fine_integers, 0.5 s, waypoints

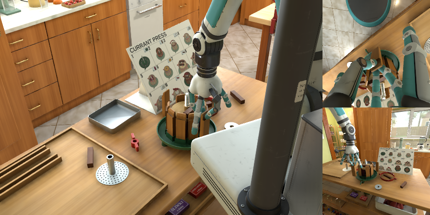R 426 22 194, 0 0 -100, 91 41 0, 4, tips 0 -11 146, 94 -31 143, 6 8 147, -6 8 146, -94 -31 143. Base. Camera -372 504 847, 77 -32 -56, -40 -92 -3
42553,2193,19364,17004,26399,-32,448,0,-1066,14622,9435,-3074,14322,583,782,14691,-631,816,14647,-9362,-3086,14337,0,0,0

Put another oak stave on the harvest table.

42998,13510,14882,18965,25076,-4,0,0,494,13627,9419,-3074,14332,-328,-520,13761,202,-320,13747,-9026,-2941,14492,-7,1,-2
